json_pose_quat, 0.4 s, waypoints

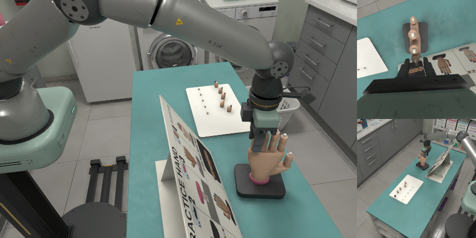R 675 -170 179, 0 0 -100, -17 -98 0, 36. Base. Camera 451 -583 623, 6 77 -64, 99 -12 -5
{"arm": {"position": [0.675, -0.170, 0.179], "rotation": [0.001, -0.996, 0.087, 0.001], "gripper": 0.036}, "base": [0.000, 0.000, 0.000]}

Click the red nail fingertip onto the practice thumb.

{"arm": {"position": [0.677, -0.154, 0.232], "rotation": [0.001, -0.998, 0.062, 0.001]}}
